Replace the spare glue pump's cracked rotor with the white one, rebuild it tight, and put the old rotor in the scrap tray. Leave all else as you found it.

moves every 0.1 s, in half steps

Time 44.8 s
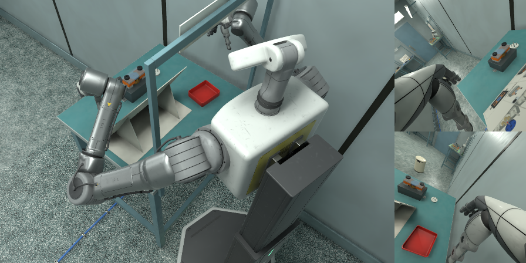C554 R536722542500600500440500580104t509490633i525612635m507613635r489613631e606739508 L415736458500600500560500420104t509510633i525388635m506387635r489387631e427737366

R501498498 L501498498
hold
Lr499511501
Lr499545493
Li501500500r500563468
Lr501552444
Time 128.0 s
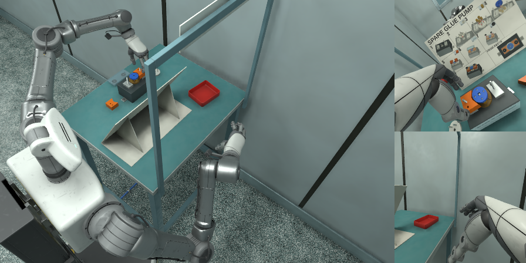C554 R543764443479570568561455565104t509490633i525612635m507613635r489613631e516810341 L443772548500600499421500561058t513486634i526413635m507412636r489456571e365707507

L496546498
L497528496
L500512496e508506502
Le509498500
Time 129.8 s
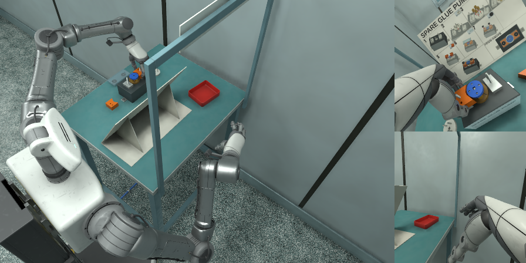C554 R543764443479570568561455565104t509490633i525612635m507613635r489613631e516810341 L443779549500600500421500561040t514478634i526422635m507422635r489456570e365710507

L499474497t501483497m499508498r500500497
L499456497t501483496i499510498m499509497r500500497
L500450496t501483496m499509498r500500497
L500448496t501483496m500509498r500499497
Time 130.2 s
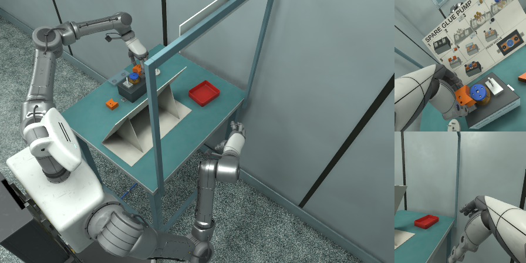C554 R543764443479570568561455565104t509490633i525612635m507613635r489613631e516810341 L443772548500600500421500561039t514477634i525422635m506422635r489456566e364707507

L496446495t501483496r500499497e505482496
L479452488t501483497r500499497e486480492
L444470474t501482497r500499497e445480484
L413490459t501482497e414488478
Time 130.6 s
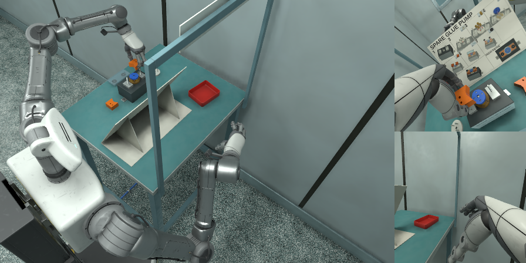C554 R543764443478570568561455565104t509490633i525612635m507613635r489613631e516810341 L438763546500600501421500561039t514478634i526423635m507423635r489455562e357703504

L398506453498500499500t501482496r500499498e402496471
L398514453t501482496r500499499e406498467
L400516454t500482496e411502463
L400518454t500482496e416502458
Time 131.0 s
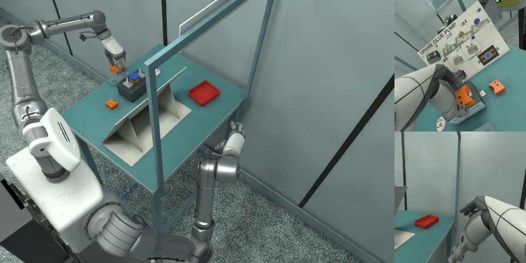C554 R543764443479570568561455565104t509490633i525612635m507613635r489613631e516810341 L416766537501600501421500561039t514478634i526423635m507422635r489453560e335702497

L398518453t500482496
L398516453t500482496
L398520453t500482496
L411534458t500482496
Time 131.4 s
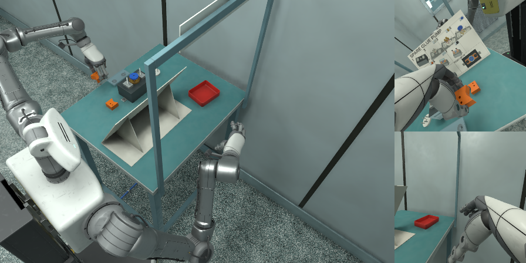C554 R543764443479570568561455565104t509490633i525612635m507613635r489613631e516810341 L394770528501600501421500561039t514478634i526423635m507422635r489453560e317702486

L438564471t500482496
L467590484t500482496
L488600493t500482496
L497588496t500482496
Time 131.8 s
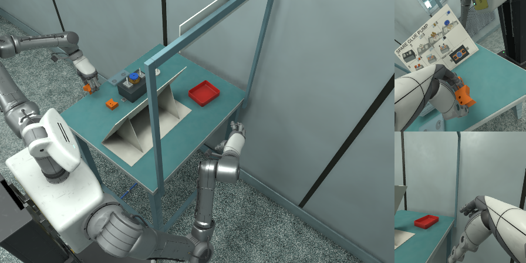C554 R543764443479570568561455565104t509490633i525612635m507613635r489613631e516810341 L385787525500600500421501561039t514478634i526423635m507422635r489453560e314704484

L497564496t500482496
L498540495t500482496
L500526496t500482496
L499516497t500482496
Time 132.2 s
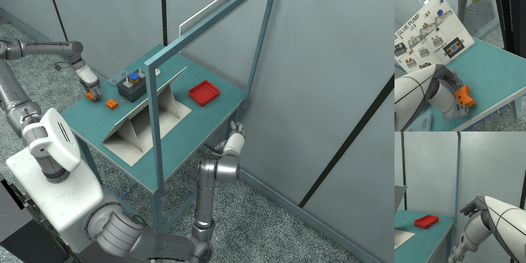C554 R543764443479570568561455565104t509490633i525612635m507613635r489613631e516810341 L385798525500600499421501561039t514478634i526423635m507422635r489453560e316707487

Lt500482496
Lt500482496
Lt499482496
Lt499482496
Lt499482496
Lt499482496
L502498496t499489498i500505499m500505499
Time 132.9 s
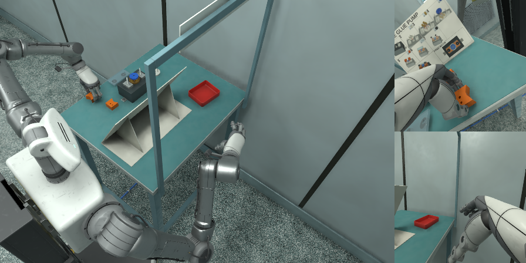C554 R543764443479570568561455565104t509490633i525612635m507613635r489613631e516810341 L385800525500600500421500561039t514478634i526423635m507422635r489453560e317707487

Lt500498500i500501500m500501500
Lt500501500i500499500m500499500
hold
Lt500500499i500499500m500499500
Lt500501500i500499500m500499500
Lt499504500i500496500m500496500
L499496497t499507500i500493500m500493500r500502504
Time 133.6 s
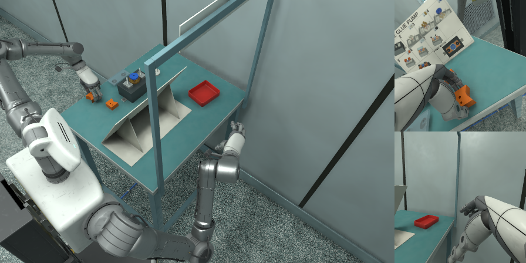C554 R543764443479570568561455565104t509490633i525612635m507613635r489613631e516810341 L385800525500600500421500561044t513481634i526420635m507420635r489453560e317707487

L499488497t499505500i500493500m500493500r500503507
L499468497r500502508
L504444497r500501506
L512420502r500500504
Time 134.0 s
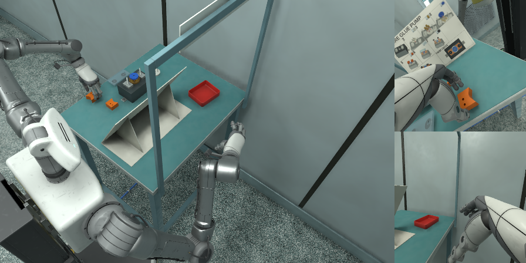C554 R543764443479570568561455565104t509490633i525612635m507613635r489613631e516810341 L385793525500600500421500561057t513486634i526413635m507413636r489456569e315706485

L530410507t500499500
L555416516
L574426523r500500501e546488532
L585436524
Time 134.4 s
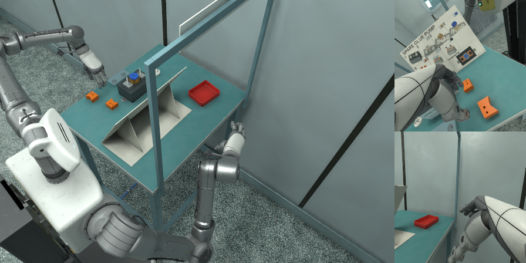C554 R543764443479570568561455565104t509490633i525612635m507613635r489613631e516810341 L396776528500600500421500561057t513486634i526413635m507412636r489456571e319703488

L591444525
L595462527
L598472529
L600478530
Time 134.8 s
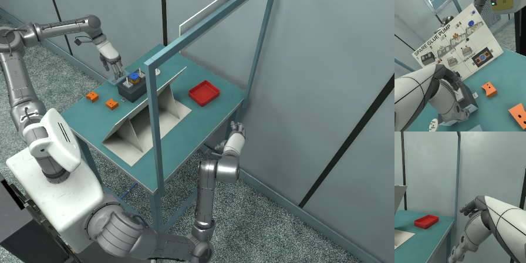C554 R543764443479570568561455565104t509490633i525612635m507613635r489613631e516810341 L416767534500600499421500561057t513486634i526413635m507412636r489456571e334702496

L600486530e594500540
L593506526e593504535
L574526520
L538546510
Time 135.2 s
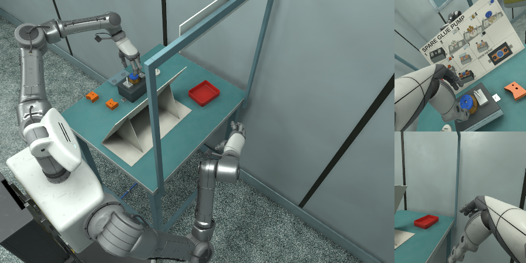C554 R543764443479570568561455565104t509490633i525612635m507613635r489613631e516810341 L435768540500600499421500561057t513486634i526413635m507412636r489456571e353703503

L508554502
L496544498
L497528496
hold
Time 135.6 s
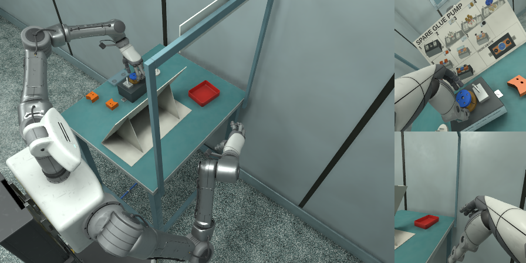C554 R542764443479570568561455565104t509490633i525612635m507613635r489613631e516810341 L437778541500600500421500561057t513486634i526413635m507412636r489456571e354707505

hold
hold
hold
hold
Lt500497500i500503500m500503500
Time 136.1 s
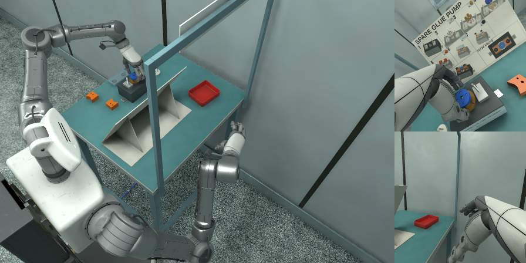C554 R543764443479570568561455565104t509490633i525612635m507613635r489613631e516810341 L437778540500600500421500561057t513485634i526413635m507413636r489456571e354707505

Lt501495500i500505500m500505500
L499498497i500505500m500505500
Lt501496500i500505500m500505500
Lt501496500i500505500m500505500
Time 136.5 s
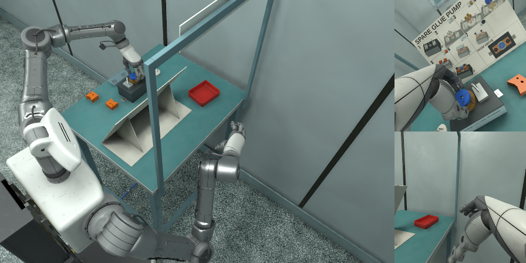C554 R543764443479570568561455565104t509490633i525612635m507613635r489613631e516810341 L437778541500600500421500561045t514480634i526419635m507419636r489456571e354707505

Lt501496500i500505500m500505500
Lt501496500i500505500m500505500
Lt500501500i500505500m500505500
Lt500498500i500501500m500501500
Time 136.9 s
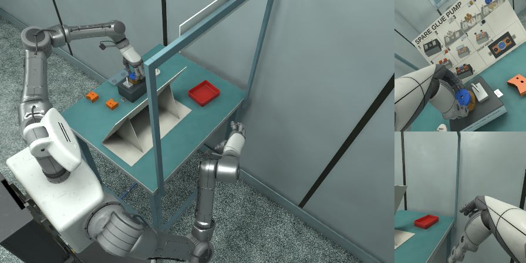C554 R543764443479570568561455565104t509490633i525612635m507613635r489613631e516810341 L437778540500600500421500561039t514479634i526424636m507424636r489456571e354707505

Lt501490498i499503499m500503498r500500498
Lt502483497i499505499m500506498r500500497
Lt501482496i499508498m499508497r500500497
Lt501482496i499509498m499509497r500500497
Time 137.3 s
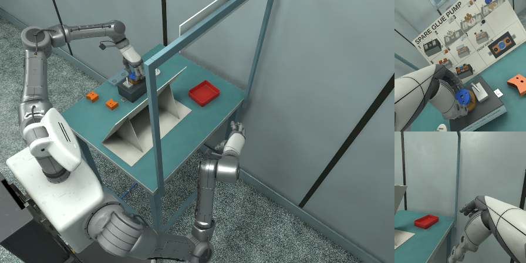C554 R543764443479570568561455565104t509490633i525612635m507613635r489613631e516810341 L437778541500600500421500561036t514476634i526424635m507424635r489456568e354707505

Lt501483496r500500497
Lt501483496r500500497
Lt501483496r500499497
Lt501483496i499509498r500499497
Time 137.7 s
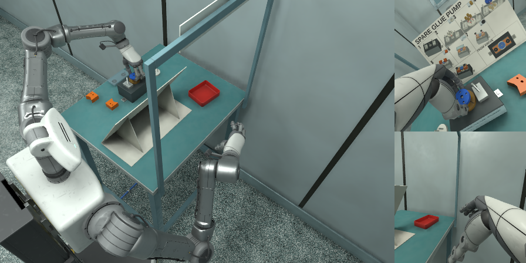C554 R543764443479570568561455565104t509490633i525612635m507613635r489613631e516810341 L437778541500600500421500561036t514476634i526424635m506424635r489456564e354707505

Lt501483496r500499497
Lt501483496r500499497
Lt501483496
L500488496t501483496r500499499
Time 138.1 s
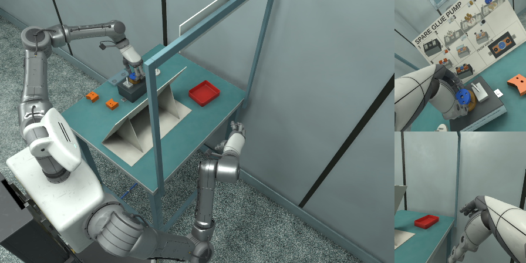C554 R543764443479570568561455565104t509490633i525612635m507613635r489613631e516810341 L437778541500600500421500561036t514476634i526424635m506424635r489454561e354707505

L500466496t501483496r500499499
L489448494500492500500t500483496e488474489
L464446487500470500500t500483496
L439456478500446500500t500483496
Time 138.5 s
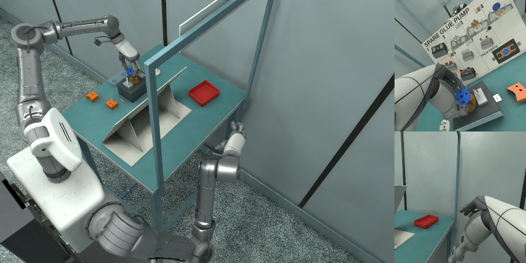C554 R543764443478570568561455565104t509490633i525612635m507613635r489613631e516810341 L432769539500600500413500548036t514476634i526424635m506424635r489454560e348702502

L417480473502430501500t500483496
L407500470502422501500t500483496
L408508468501420498500t500483496m501508498
L411512467499420497500t500483496
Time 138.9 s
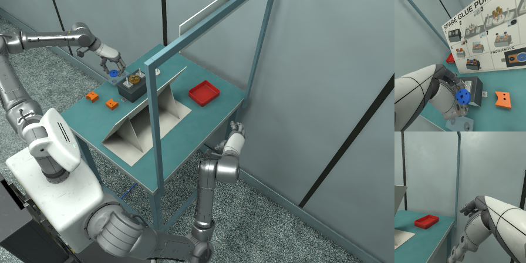C554 R542764443479570568561455565104t509490633i525612635m507613635r489613631e516810341 L412769534500600501400500493036t514476634i526424635m507424635r489454560e320701487

L411520467498422499500t500483496
L411536467500422500500t500483496
L414554469502424501500t500483496e434520429
L422568471500430500500t500483496e453514444
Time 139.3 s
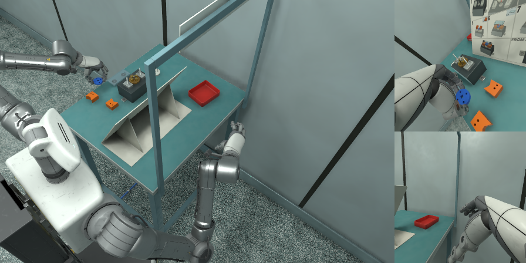C554 R543764443479570568561455565104t509490633i525612635m507613635r489613631e516810341 L394778528499600500420500440036t514476634i526424635m507424635r489454560e301705470

L434576475501440498500t500483496
L449576481500454500500t500483496
L474560490502476501500t500483496
L491544495t500483496
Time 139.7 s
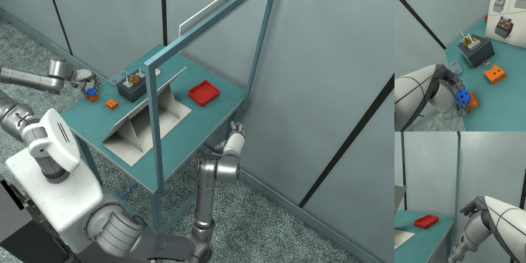C554 R543764443479570568561455565104t509490633i525612635m507613635r489613631e516810341 L385793525500600500439500421036t514476634i526424635m507424635r489454560e297706466

L499528497t500483496
L499516497t500483496
Lt500483496
Lt500483496
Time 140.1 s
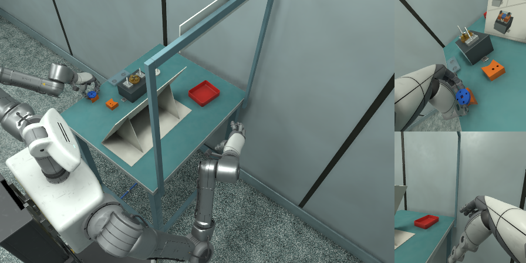C554 R543764443479570568561455565104t509490633i525612635m507613635r489613631e516810341 L384796525499600500439500421036t514476634i526424635m507424635r489454560e298706467

Lt500483497
L501498498t500483497
Lt500483496
Lt500483496
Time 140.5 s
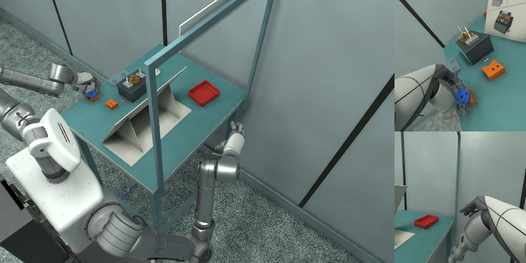C554 R543764443479570568561455565104t509490633i525612635m507613635r489613631e516810341 L385796525499600500439500421036t514476634i526424635m507424635r489454560e298706468

Lt500489498i499506499m500505499
L501496498500498500500t500498500i500501500m500501500
Lt500501500i500499500m500499500
L499498497500500500500
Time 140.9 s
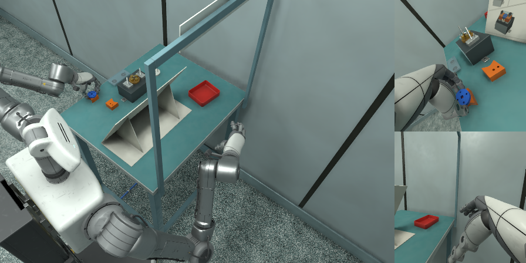C554 R543764443479570568561455565104t509490633i525612635m507613635r489613631e516810341 L385796525499600500439500421039t514478634i527423636m507423636r489454560e299706468

L499498497500502500500t500501500i500499500m500499500
Li500499500
Lt499504500i500496500m500496500
L501496498t499506500i500493500m500492500r500502504
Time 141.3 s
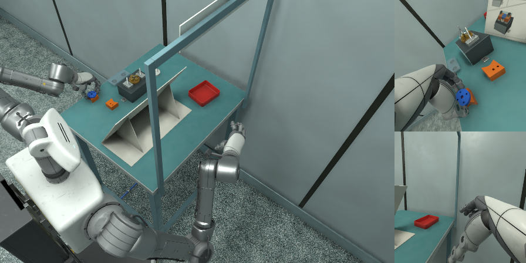C554 R543764443479570568561455565104t509490633i525612635m507613635r489613631e516810341 L385796525499600500439500421045t513481634i527420635m507420636r489454560e299706468

L501488498t499508500i499490500m500490500r500503507
L499470497t499508500i499490500m499491500r500503507
L505448498500504500500r500501506
L520428504500518500500r500500504
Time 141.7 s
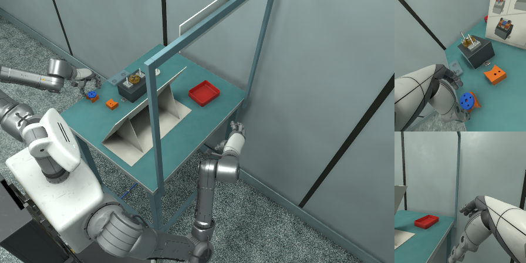C554 R543764443479570568561455565104t509490633i525612635m507613635r489613631e516810341 L386789525500600500437500423064t512489634i526409635m507410636r489457569e297706465

L540420510500534500500
L561422518500552500500r500500502
L574432523500566500500
L583442523500572500500
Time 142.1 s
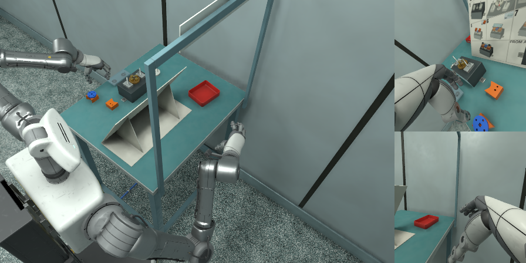C554 R543764443479570568561455565104t509490633i525612635m507613635r489613631e516810341 L399774530500600500411500454065t512490634i526409635m506409636r489457571e302704471

L583452523500572500500
L585466524500574500500
L585476524500574500500e605480583
L586480522500574500500
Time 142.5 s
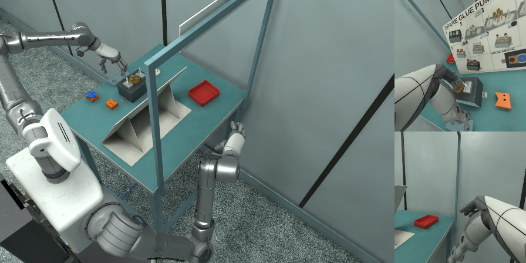C554 R543764443479570568561455565104t509490633i525612635m507613635r489613631e516810341 L417767535500600500400500507065t512490634i526409635m506409636r489457571e320701487

L588480523500576500500
L586486522500576500500
L575504521500566500500
L552544513500546500500
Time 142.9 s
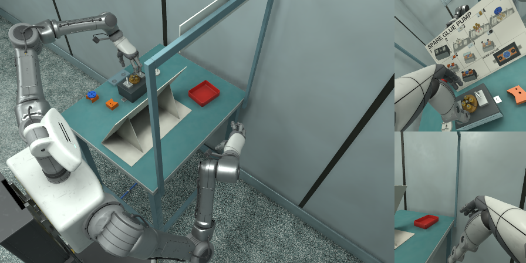C554 R543764443479570568561455565104t509490633i525612635m507613635r489613631e516810341 L434767540500600500417500555065t512490634i526409635m506409636r489457571e347701501

L528572506500526500500
L509572500e534528517
L499556497
L497538496
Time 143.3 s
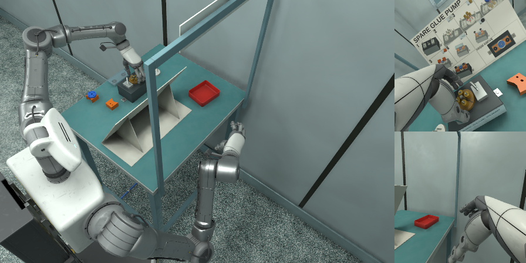C554 R543764443479570568561455565104t509490633i525612635m507613635r489613631e516810341 L436781540500600499421501561065t512490634i526409635m506409636r489457571e355707505

L499524497
L501510498
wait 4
Li500501500m500501500
Lt501497500i500504500m500505500
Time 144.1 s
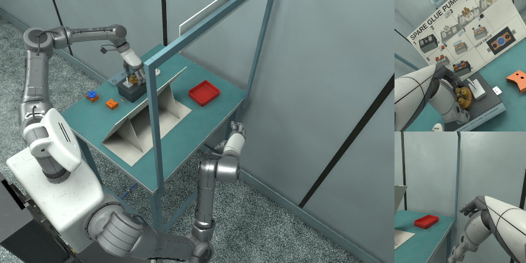C554 R543764443479570568561455565104t509490633i525612635m507613635r489613631e516810341 L437784541500600500421500561065t512490634i526409635m506409636r489457571e355709506

Li500505500
Lt501496500i500505500m500505500
Lt501496500i500505500m500506500
Lt501496500i500505500m500506500
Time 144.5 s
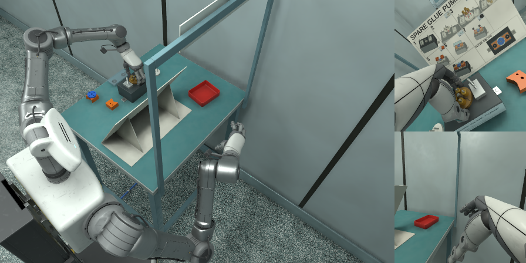C554 R543764443479570568561455565104t509490633i525612635m507613635r489613631e516810341 L437784541500600500421500561054t513486634i526415635m506416636r489457571e355709505

Lt501496500i500505500m500506500
Lt501496500i500505500m500501500
Li500502500m500503499
Lt501489498i499504499m500506498r500499497
Lt501482497i499508498m500509497r500500497
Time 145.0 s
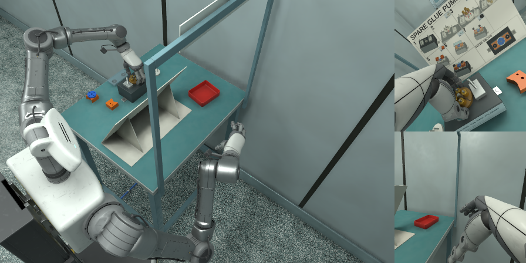C554 R543764443479570568561455565104t509490633i525612635m507613635r489613631e516810341 L437784541500600500421500561048t513483634i525418635m506419636r489456570e355709506

L499484497t501483497m500509497r500500497
L499466497t501482497i499510498m500511497r500500497
L500452496t501482497i499510499r500500497
L497448496t501482497r500500497
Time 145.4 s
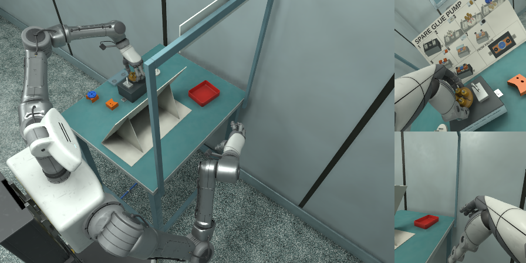C554 R543764443479570568561455565104t509490633i525612635m507613635r489613631e516810341 L437777541500600500421500561047t513482634i526419635m506420635r489456566e354707505

L490442497t501482497i499509499r500499497e497478494
L479438497t501482497r500499497e490474490
L459454496t501482497r500499497
L437482495t501482497
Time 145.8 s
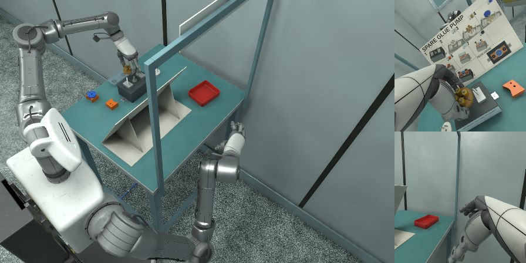C554 R543764443479570568561455565104t509490633i525612635m507613635r489613631e516810341 L430767540500600500421500561047t513482634i526419636m507420635r489455562e350702502

L423500494t501482497r500499498
L421506495t501482497
L423506494t501482497r500498499
L425508495t501482497m500510498
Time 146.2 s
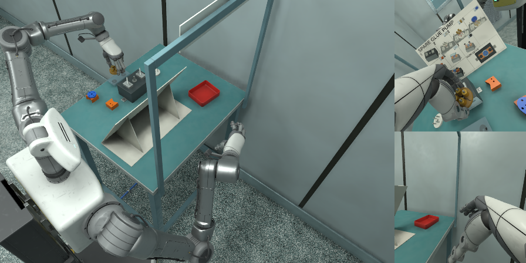C554 R543764443479570568561455565104t509490633i525612635m507613635r489613631e516810341 L413769540501600500421500561047t513482634i526419636m507420635r489454560e337703498

L425512495t501482497
L426518494t501482497
L439534494t501482497
L456550497t501482497m500510497
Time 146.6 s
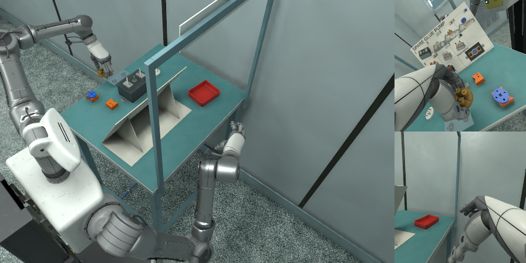C554 R543764443479570568561455565104t509490633i525612635m507613635r489613631e516810341 L400774540501600500421501561047t513482634i526419636m507420636r489453560e328704494

L477566496t501482497e505512507
L493572496t501482497e516512513
L502572496t501482497
L501570498502500501500t501482497
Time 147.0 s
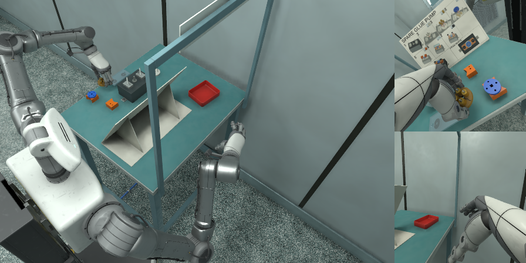C554 R543764443479570568561455565104t509490633i525612635m507613635r489613631e516810341 L397791540500600499421500561047t513482634i526419636m507420636r489453560e329707496

L499558497t501482497
L499542497t501482497
L499528497t501482497
L499518497t501482497
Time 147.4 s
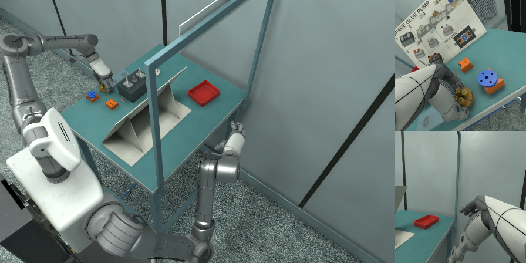C554 R543764443479570568561455565104t509490633i525612635m507613635r489613631e516810341 L397800540500600500421500561047t513482634i526419636m507420636r489453560e332711498

L499508497t501482497
Lt501482497
Lt501482497
Lt501482497
Lt501482497
Lt501482497
L500498496t500485498i499508499m500508498
Lt500494499i500503499m500503499
Lt500501500i500499500m500499500
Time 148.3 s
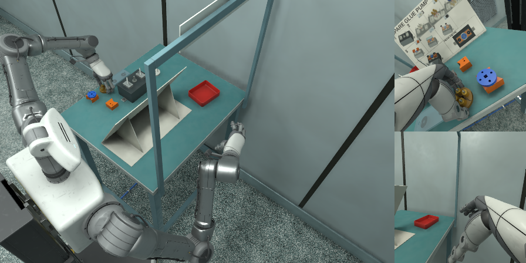C554 R543764443479570568561455565104t509490633i525612635m507613635r489613631e516810341 L397801540500600500421500561048t513483634i526419636m507420636r489453560e332711498

hold
Li500499500m500499500
Lt500499500i500499500m500499500
Lt500501500i500497500m500497500
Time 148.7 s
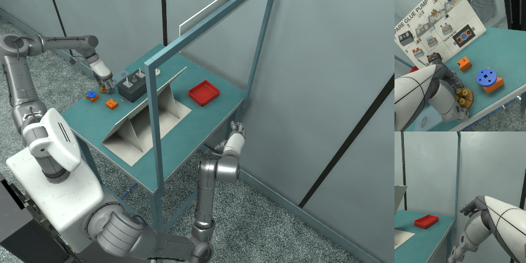C554 R543764443479570568561455565104t509490633i525612635m507613635r489613631e516810341 L397801540500600500421500561051t513485634i526418635m507419635r489453560e332711498

L501496498t499505500i500493500m500492500r500501502
L501494498t499508500i500492500m500488500r500503506
L501482498t499505500m500492500r500503507
L499468497t500501500m500498500r500502507
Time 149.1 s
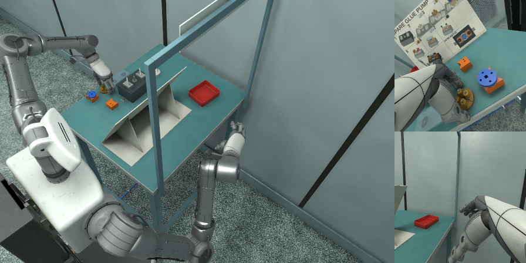C554 R543764443479570568561455565104t509490633i525612635m507613635r489613631e516810341 L397800540500600500421500561067t512491634i526410636m507408635r489456566e331711498

L499448497t500498500r500501505
L500432496r500500503e494476490
L500446496
Lr500500501
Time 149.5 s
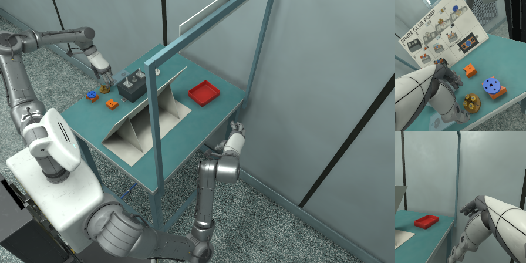C554 R543764443479570568561455565104t509490633i525612635m507613635r489613631e516810341 L397789540500600501421500561065t512490634i526409635m507408636r489457571e329707495

hold
hold
hold
Lt500501500i499498500m500503499
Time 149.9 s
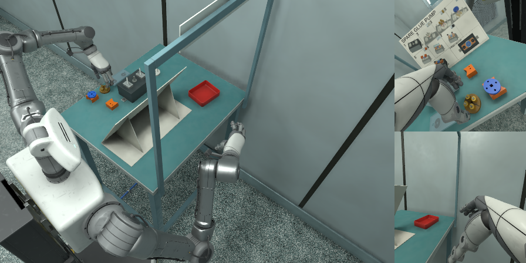C554 R543764443479570568561455565104t509490633i525612635m507613635r489613631e516810341 L397789540500600500421500561065t512489634i526409635m507408636r489457571e329707495

Lt499507501i497491501m499519491
L499496497t498514500i494484500m498535474
Lt497517499i493483499m500537459
Lt498513498i494489498m502522457
